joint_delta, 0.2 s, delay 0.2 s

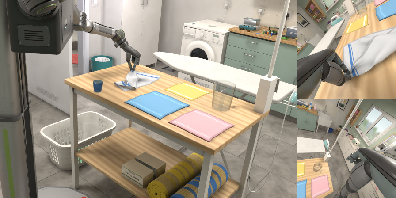R joints 118 4 40 12 -116 29, 708 70 1697, 0 0 -100, 100 0 0, 114, tips 18 -13 147, 25 124 148, 5 125 149, -15 125 145, -33 123 122. L joints -2 58 55 100 -47 -63, 455 775 887, 3 -1 -100, -98 21 -3, 0, tips 17 -45 148, 20 -62 150, 8 -52 77, -12 -49 68, -26 -49 62. Torso joints 928. Camera 369 -1371 1618, 9 91 -41, 100 -7 7

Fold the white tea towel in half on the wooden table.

R499501502500499500500 L488518531497501531501t506459479i509541477m500499498r500498498l500500500
